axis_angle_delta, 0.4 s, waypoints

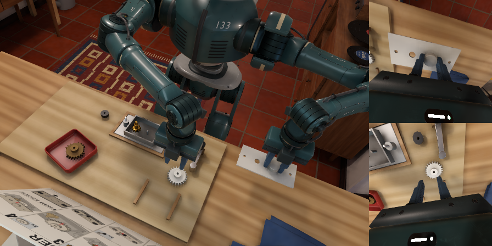R 497 93 96, 0 -1 -100, 0 100 -1, 33. L 394 344 111, 0 0 -100, -1 100 0, 30. Base. Camera 875 207 737, -62 -17 -77, -39 91 11

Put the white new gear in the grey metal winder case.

right position: -0.3 1.0 -2.8; rotation: 0.57 -0.82 0.09 0.3
left position: 0.0 0.0 0.0; gripper: 0.0
base: 0.0 0.0 0.0
